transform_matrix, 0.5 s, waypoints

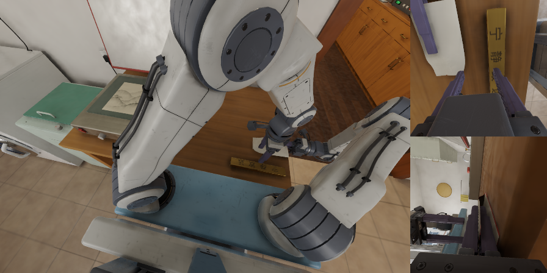R 595 -205 797, -3 100 -1, 0 -1 -100, 2. L 505 -153 840, 0 0 -100, -100 0 0, 54. Camera 227 15 1335, 52 12 -84, 22 -98 0
right matrix: 1.000 0.000 -0.028 0.595 0.028 -0.010 1.000 -0.205 0.000 -1.000 -0.010 0.797; gripper: 0.002
left matrix: 0.003 -1.000 0.001 0.505 -1.000 -0.003 -0.003 -0.153 0.003 -0.001 -1.000 0.840; gripper: 0.054

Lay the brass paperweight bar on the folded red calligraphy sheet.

right matrix: 1.000 -0.001 -0.029 0.595 0.029 -0.012 1.000 -0.205 -0.001 -1.000 -0.012 0.790; gripper: 0.000
left matrix: 0.003 -1.000 -0.004 0.465 -1.000 -0.003 -0.003 -0.151 0.003 0.004 -1.000 0.801
